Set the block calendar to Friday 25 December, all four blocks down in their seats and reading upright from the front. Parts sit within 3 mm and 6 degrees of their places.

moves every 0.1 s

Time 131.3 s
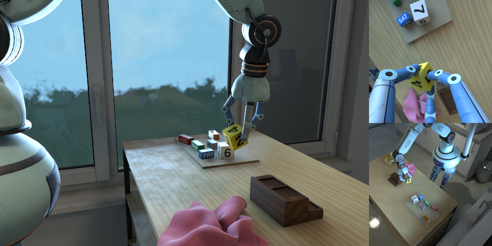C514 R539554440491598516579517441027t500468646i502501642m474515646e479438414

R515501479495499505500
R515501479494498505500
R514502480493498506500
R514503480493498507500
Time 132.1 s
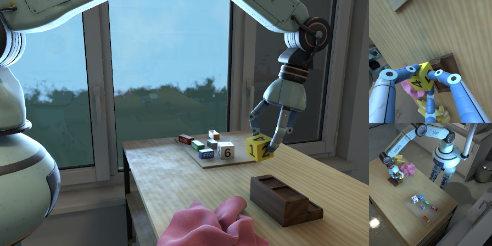C514 R551556421472596496579521442027t500468646i502501643m474515646e492456411

R511511481491499506500
R509512485493499505500
R507513488495500503500
R504513492
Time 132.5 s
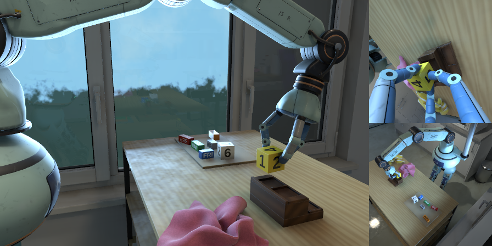C514 R555561414465593486577520440027t500468646i502501643m474515646e497470410

R502510495
R501507497
R501504499
hold
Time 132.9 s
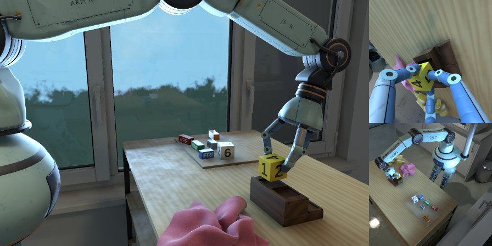C514 R555565412465593486577520440027t500468646i502501643m474515646e498473409

hold
hold
R500500500500500501500t499514495i499499499m513484493
R500501500499501501500
R500502500499501501500
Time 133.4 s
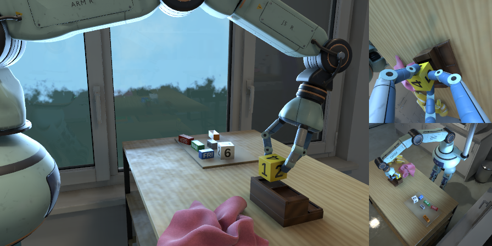C514 R555565412464592485577520439027t500468646i502501643m474515646e499474410

R500503501
R501503501499500501500
R500504500499501501500
R500504500
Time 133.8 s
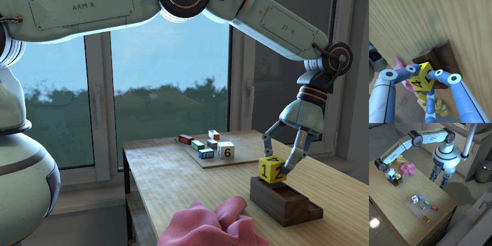C514 R555566412463592485576521438027t500468646i502501643m474515646e499476410

R501504500500500501500
R500504500
R500504500
R500503500
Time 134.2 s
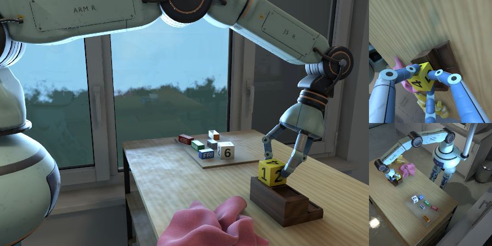C514 R556568412462591485576521438027t500468646i502501643m474515646e500479410

R500503500
R500503500
R500502501t499512496i501499500m511487494
R500502501t500509497i503500501m509489496
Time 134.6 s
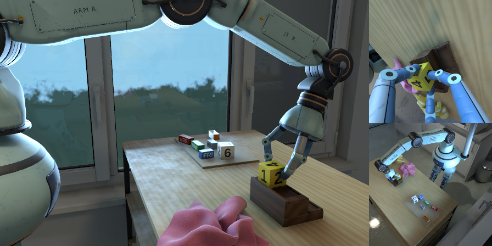C514 R556569412462591485576521438027t500468646i502501643m473515646e500480410

R500503501t500511496i501499500m510488495
Rt500513496i498499499m513487494
Rt500515495i490496494m516486493
Ri493497496m515486493
Rm514486493
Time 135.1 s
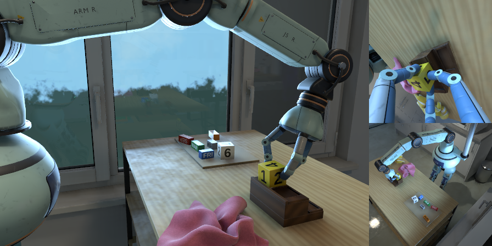C514 R556569412462591484576521438027t500468646i502501642m473515646e500480410

Ri496498497
R500502500
R500502500500500501500
Rt499513495m514487493
R500503500499500501500
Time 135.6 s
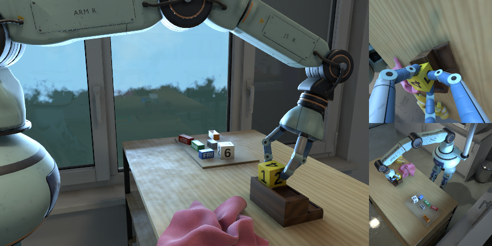C514 R556569412461591484576522438027t500468646i502501642m473515646e500481410

R499503500499500502500
hold
R500503500500499502500
hold
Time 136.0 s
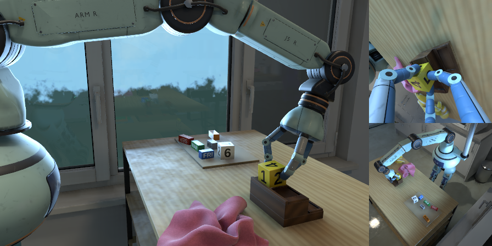C514 R556570412459590483575523439027t500468646i502500642m473515646e500484410

hold
hold
R499501500t499514496i497498499
R499500500
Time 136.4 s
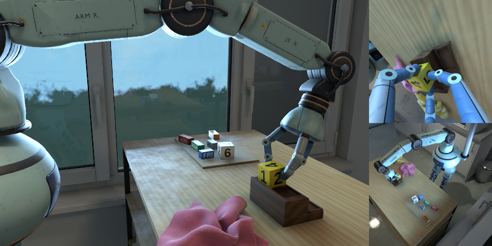C514 R556570412459590483576523439027t500468646i502501642m473515646e500484410

R498500499
R498499499
Rt499512496i499499499m513488494
R499500499t499509497i501500500m510489495
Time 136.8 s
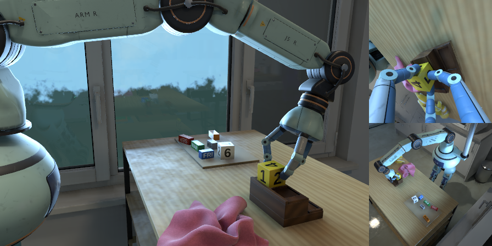C514 R555569412459590483576523439027t500468646i503501642m473516646e500483410

hold
R500501500t499510497
R500502500
R500502500
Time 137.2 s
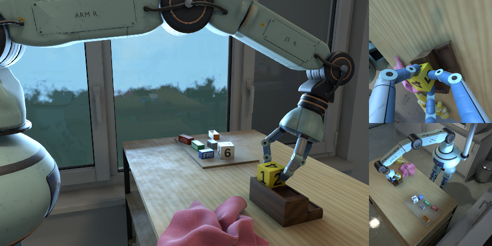C514 R555570412459590483576523439028t500468646i504501643m474516646e500483410

hold
R500501500
hold
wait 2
R500501500t500505498m505494498
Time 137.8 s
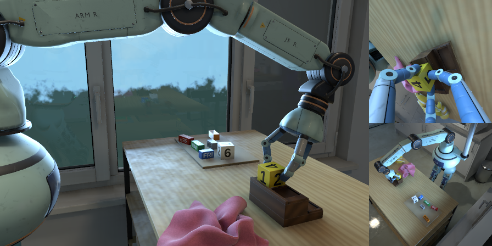C514 R555570412459590483575523439028t500468646i504501643m474516646e500483410

Rt500499500m501500500
Rt500498500i502501500m498501500
Rt500496500i504502500m496502500
Rt500490500i517510502m490505500
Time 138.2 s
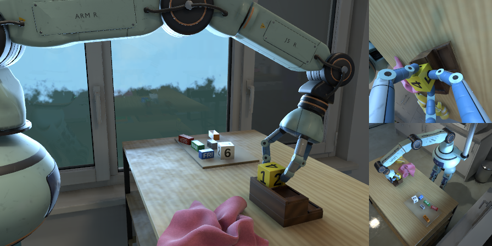C514 R555571412459589483575523439034t500465646i506502642m471518646e500484410

Rt500485500i529518503m486507500
Rt500491500i527517503m492504500
Rt500500501i519512502m498500500
Rt500504500
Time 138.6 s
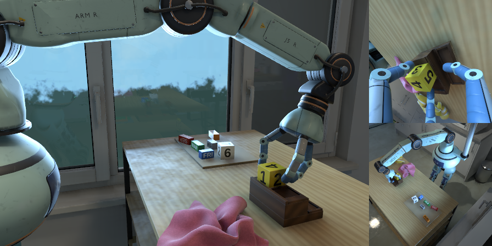C514 R555570412459590483576523439068t500456647i533519646m462522646e500484410

hold
hold
Ri501501500
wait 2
R500496500
R500491501
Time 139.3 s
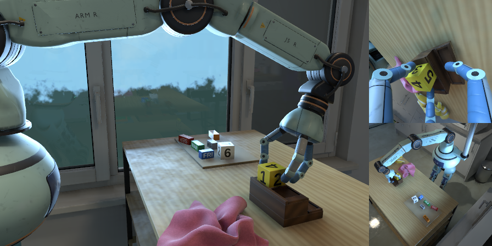C514 R555570412459590483576523439068t500458646i536521646m463521646e500483410

R499487503500499499500
R499484506501497499500
R497481512502494499500
R496480518503491498500
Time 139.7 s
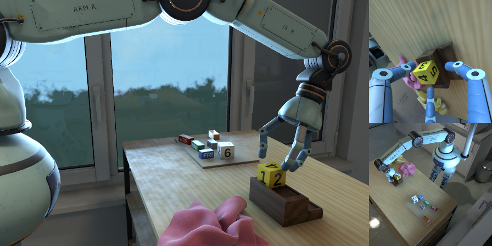C514 R554563415461590483579523443068t500458646i536521646m463521646e499476412

R494483523505488497500
R493487526506486497500
R492490528505485496500
R491492528505485496500
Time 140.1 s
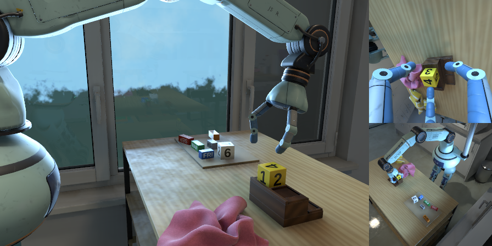C514 R552557426469594482590522462068t500458646i536521646m463521646e494464417

R491494528506485496500
R491497528506485496500
R492499528506485496500
R492499527506485496500
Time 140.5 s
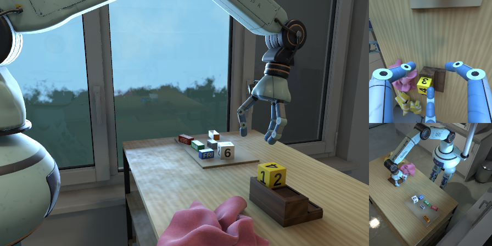C514 R548556438479597484597519485068t500458646i536521646m463521646e488456423

R492500527506485496500
R493500526505485497500
R493501526505485497500
R492501527506485496500
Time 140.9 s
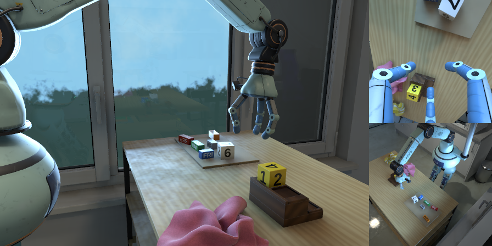C514 R545556450487598488599514509068t500458646i536521646m463521646e484451427

R491501529506485496500
R490501530506485496500
R490502531505485497500
R489503530505485497500
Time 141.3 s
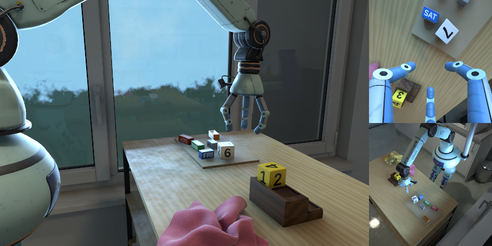C514 R542557463495600494594506532068t500458646i536521646m463521646e480448432

R489505531505485497500
R489506531504486498500
R488508530503488499500
R487510528502489499500
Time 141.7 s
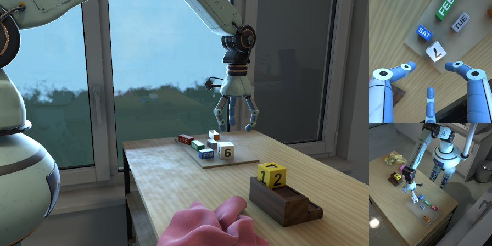C514 R537559477499600499586501552068t500458646i536521646m463521646e477448437

R489512525501491499500
R490512522501492500500
R493513517500494500500
R495513512500496500500
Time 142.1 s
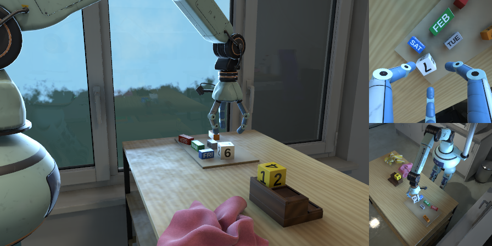C514 R533565486500600500579500562068t500458646i536521646m463521646e476453443

R497512506
R498510502501499500500
R499505501
hold
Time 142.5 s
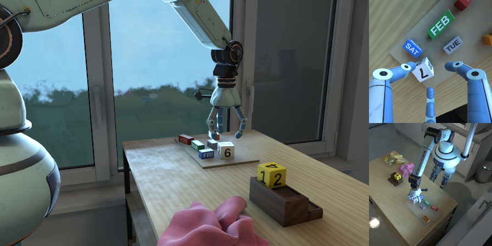C514 R532569488500600500577500563068t500458646i536521646m463521646e477455444

hold
hold
R500502500
R500504500
R500505500
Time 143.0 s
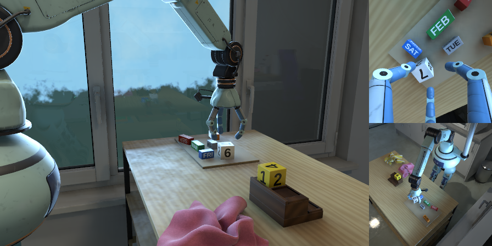C514 R532570488500600501577500563068t500458646i536521646m463521646e477456444

R501506500
R501508500
R500510500
R499510500
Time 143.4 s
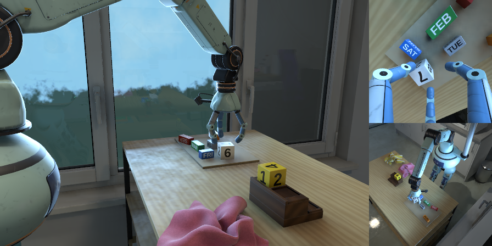C514 R532573488500600501577500563068t500458646i536521646m463521646e478458445

R499510500
R500509500500501500500
R500507500
R500505500
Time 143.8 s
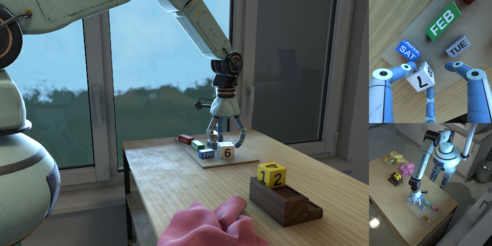C514 R532577488500600500578500563068t500458646i536521646m463521646e479460446

R500504500
hold
hold
Rt500504500i496498500m504498500
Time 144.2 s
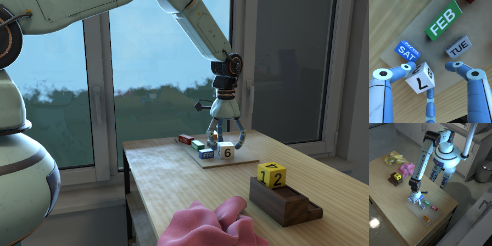C514 R532578488500600500578500563068t500458646i536521646m463521646e479461446

hold
Rt500504500i496498500
Rt500504500i496498500m504498500
Rt500504500i496497500
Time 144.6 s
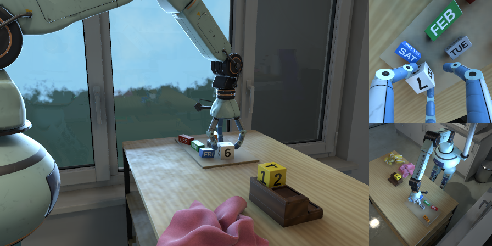C514 R532578488500600500578500563058t500463646i531519646m467519646e479461446

Rt500504500m504498500
Rt500504500i497498500m504498500
Rt500504500i497498500m503498500
Rt500504500i496498500m503498500
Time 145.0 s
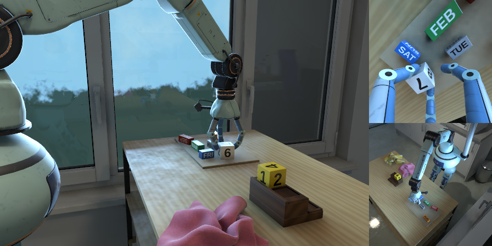C514 R532578488500600500578500563049t500467646i528516646m471517646e479461446

Rt500499500m499500500
Ri497498500
Ri497498500
Ri497498500
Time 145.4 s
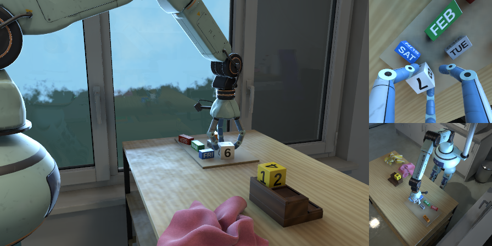C514 R532578488500600501578500563048t500466646i524514646m470517646e479461446

Ri497498500
Ri497498500
Ri497498500
Ri497498500
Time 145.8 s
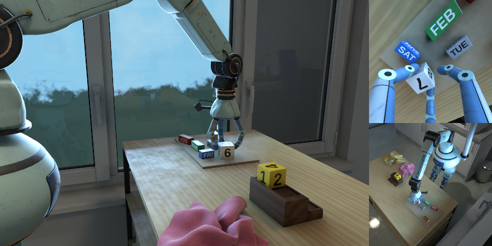C514 R532578488500600501578500563046t500466646i521512646m470517646e479461446

Rt500503499i497499499m504498499
Rt500508498i492495496m510494497
Rt500504500i497498500m504498500
Rt500498501m498501501
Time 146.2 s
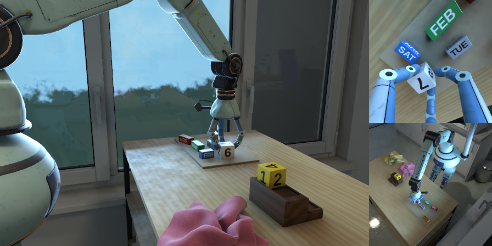C514 R532578488500600501578500563038t500468646i515509645m473518646e479461446

Ri500500503
Ri498499501
Ri497498501
Ri495498500
Ri496498500
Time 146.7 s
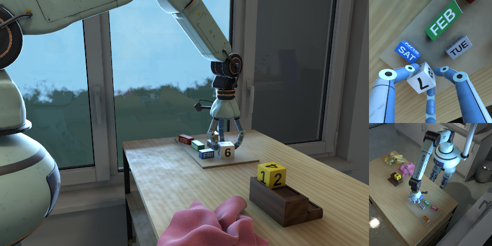C514 R532578488500600501578500563040t500465647i514508647m470518647e479461446

Ri495497500
Ri495497500
Ri495497500
Ri495497500
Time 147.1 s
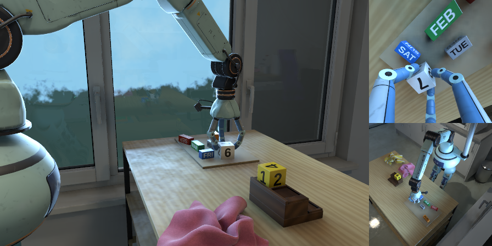C514 R532578488500600501578500563036t500465647i508505647m470518647e479461446

Rt500502499i498499498m502498499
Rt500508498i492496495m509494497
Rt500513497i487493491m515491495
Rt500512497i488493492
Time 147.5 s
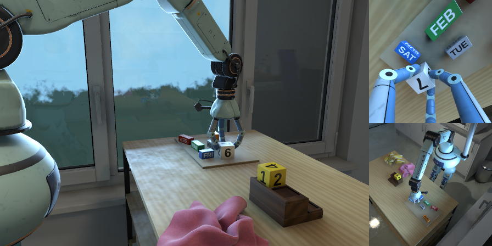C514 R532578488500600501578500563029t500468646i504503645m473517646e479461446

Rm513491495
Rt500511496i491494494m513490495
Rm512489495
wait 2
Rt500512496m513488494
Ri491494494
hold
Rm513487494
hold
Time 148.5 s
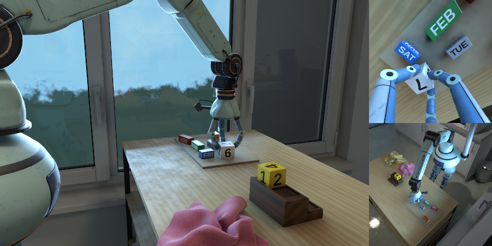C514 R532578488500600500578500563027t500469646i502502644m474517646e479461446

R500497499
R500494499
R500489499500501500500
R500485498500503500500
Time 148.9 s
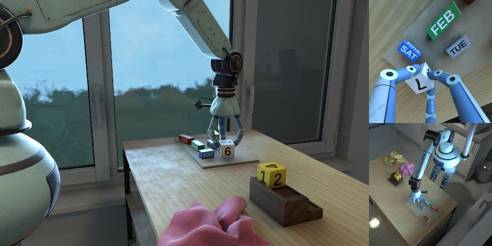C514 R532575488500600500578500562027t500469646i502501644m474516646e478459445

R501482495500506500500t500513496i493495495m513487494
R501481493500509500500
R503481490500513500500
R503483487500516500500
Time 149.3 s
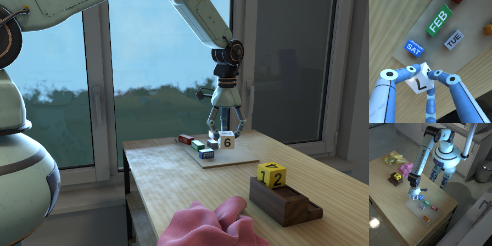C514 R532567485500600501586499551027t500469646i502501644m474516646e477453442

R503485486500518501500
R503487486500518501500
R504490486500518500500
R504490487500518500500t500514495m513486494
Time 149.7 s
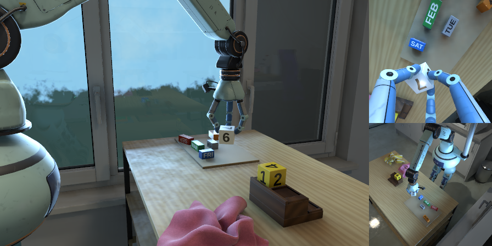C514 R534562479500600501597500526027t500469646i502501644m474516646e476448438

R504492486500518501500
R504493486500518500500
R504493485500518500500i494496496
R504493483500518500500
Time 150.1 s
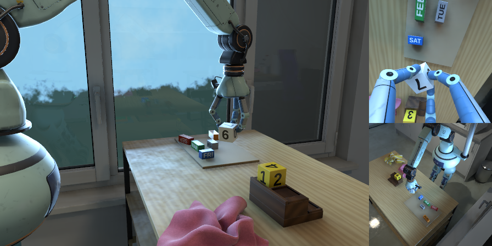C514 R535558473500600502600500499027t500469646i502501644m473516646e476444434

R504494483500518501500
R505494482500518501500
R504495482499518500500
R505495481499518500500
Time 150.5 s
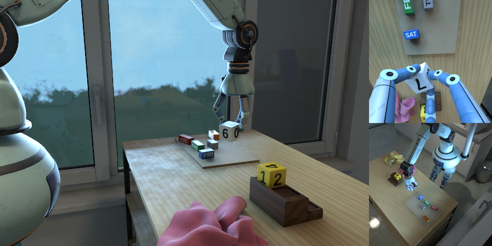C514 R537556465500600502596501472027t500469646i502501644m473516646e476442430

R505495480500518500500i495496497m513485493
R505496479500518500500
R505496479500518500500
R506495479500518500500
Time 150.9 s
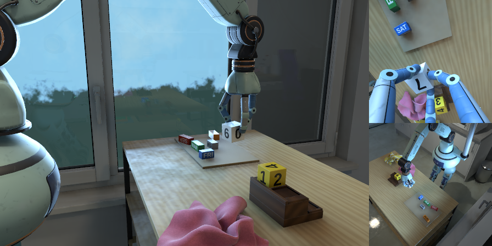C514 R539554456500600502584501446027t500469646i502501644m473516646e476439425

R506496479500518501500
R506496479500518501500
R506496479500518500500i496497497
R505496478500518500500
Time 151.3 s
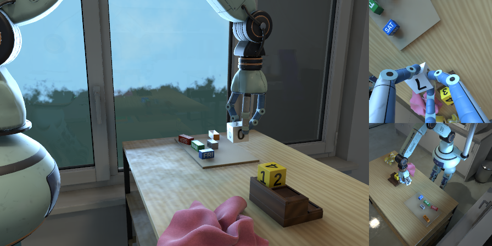C514 R542552447500600502567502425027t500469646i502501644m473516646e477437421

R505496478500518500500
R505496477500518500500
R505497477500518500500
R506497475500518500500
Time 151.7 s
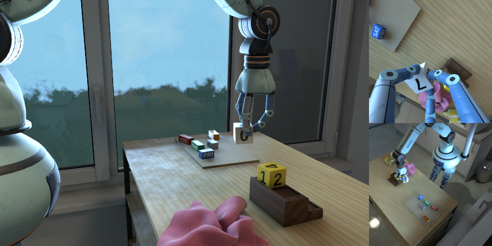C514 R544551437501600503544502410027t500469646i502501644m473516646e477436416

R507497475500517500500
R507498474500517500500
R507498475500517500500
R507497475500517500500
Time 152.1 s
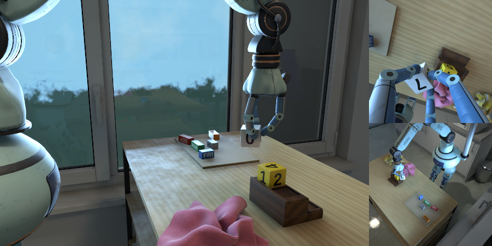C514 R547550425501600503519502402027t500469646i502501644m473516646e478435411

R507497476500516501500
R507497477500516501500
R507497477500516500500
R507498476500516500500i497497498
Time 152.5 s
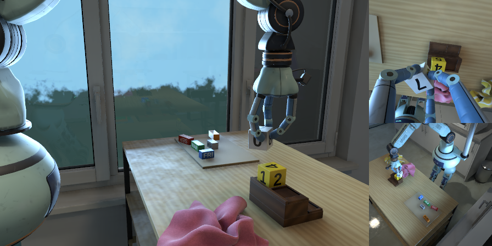C514 R550549415501600503494503400027t500469646i502501644m473516646e479435406

R507498475500515500500
R507498475500515500500
R507498475500516500500
R507500475500516500500
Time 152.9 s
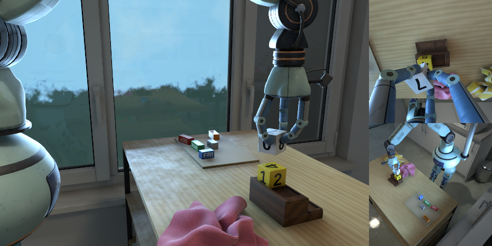C514 R553548404502600503471503404027t500469646i502501644m473516646e480436401

R506500474500515500500
R506500474500515500500
R506501476500516500500
R506505478500516500500
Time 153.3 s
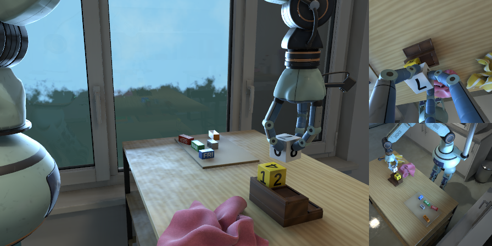C514 R556548393502600503449504414027t500469646i502501644m473516646e482437396

R503513486500514500500
R501519495499510500500
R499522502499506500500
R499522505500503500500
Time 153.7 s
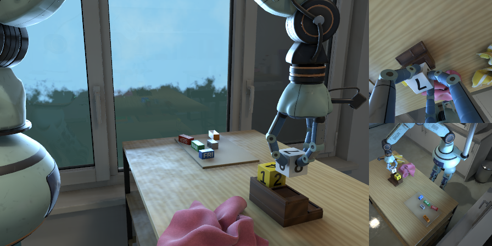C514 R556555390502600502436503423027t500469646i502501644m473516646e485441394

R499519504
R499516503
R498511502
R498508501
